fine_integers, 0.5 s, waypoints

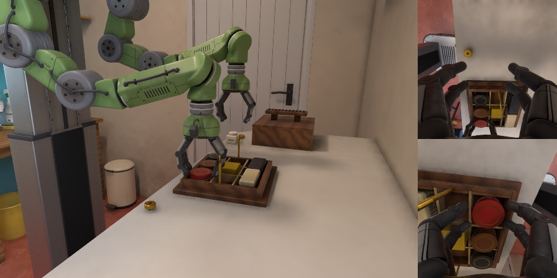R 478 -73 55, 0 0 -100, -98 -20 0, 62, tips 19 -39 147, 18 39 147, -18 38 146, -18 -39 147. L 479 221 141, 0 0 -100, 100 6 0, 67, tips 18 41 147, 18 -42 147, -18 -40 147, -18 41 146. Base. Camera 763 -740 333, -36 90 -26, 93 37 0
47808,-7335,5492,24286,-19925,-34,6151,1852,-3867,14678,1842,3884,14689,-1842,3847,14643,-1842,-3877,14673,47876,22129,14059,21530,22868,25,6665,1815,4104,14673,1842,-4161,14672,-1842,-4045,14662,-1842,4075,14648,0,0,0

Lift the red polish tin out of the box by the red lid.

47697,-7325,5135,24283,-19921,-34,6182,1852,-3877,14677,1842,3911,14691,-1842,3852,14643,-1842,-3942,14673,47884,22131,14061,21525,22873,26,6650,1815,4083,14672,1842,-4125,14670,-1842,-4058,14651,-1842,4069,14650,-11,2,1
